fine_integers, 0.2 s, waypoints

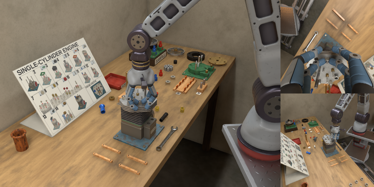R 704 -124 186, 0 0 -100, 99 11 0, 23, tips 18 -20 147, 18 20 147, -18 11 144, -18 -12 145. Base. Camera 755 753 761, -5 -85 -52, -100 6 0
70415,-12448,18607,20970,23360,-22,2345,1825,-1959,14668,1842,1986,14680,-1842,1114,14392,-1842,-1199,14455,0,0,0

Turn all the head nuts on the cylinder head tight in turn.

70705,-12446,18657,22974,21394,-25,2285,1885,-1927,14646,1842,1972,14707,-1842,-1149,13128,-1842,1158,13203,5,8,3
